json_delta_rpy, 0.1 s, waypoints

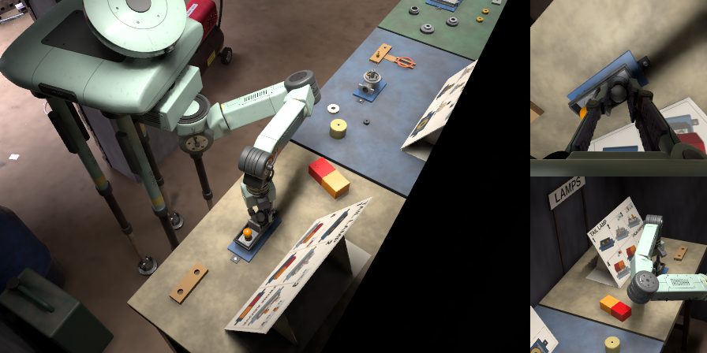R 518 -171 70, 0 0 -100, 75 66 0, 29. Base. Camera 827 -793 1180, -25 55 -80, 93 37 -4

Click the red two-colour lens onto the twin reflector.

{"arm": {"position": {"x": 0.0, "y": 0.0, "z": 3.5}, "rotation": {"roll": 0.0, "pitch": -0.1, "yaw": 0.7}}, "base": {"forward": -0.3, "left": 0.0, "turn_left": 0.0}}
